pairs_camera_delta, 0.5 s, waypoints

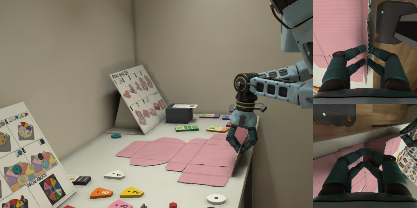R 322 112 1491, -21 86 -47, -30 -51 -81, 0, tips 19 -4 131, 19 7 131, -19 5 131, -19 -7 131. L 278 148 1281, -6 97 23, 93 14 -34, 0, tips 18 9 127, 19 -4 126, -19 -4 126, -19 9 128. Base. Camera 1263, -4 -98 -20

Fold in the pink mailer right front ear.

R: position x=-43 y=+9 z=-34 rotation rx=-0.1 ry=-3.9 rz=-0.8 thumb thumb_x=+0 thumb_y=+24 thumb_z=-16 index index_x=+0 index_y=-36 index_z=-27 middle middle_x=+0 middle_y=-36 middle_z=-29 ring ring_x=+0 ring_y=+36 ring_z=-28 | L: position x=+0 y=+4 z=+1 rotation rx=+0.0 ry=+0.4 rz=-0.1 grip=+1 thumb thumb_x=+0 thumb_y=-15 thumb_z=-9 index index_x=+0 index_y=+23 index_z=-15 middle middle_x=+0 middle_y=+22 middle_z=-15 ring ring_x=+0 ring_y=-27 ring_z=-19 | base forward=+0 left=+0 turn_left=+0.0
